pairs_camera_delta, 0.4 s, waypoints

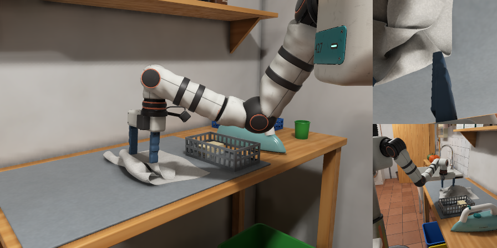R -90 89 801, -6 99 15, 65 15 -75, 92. Camera 317, -1 -98 -20

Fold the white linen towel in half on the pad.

position x=+10 y=-1 z=+7 rotation rx=+1.8 ry=-22.4 rz=-3.7 grip=-16
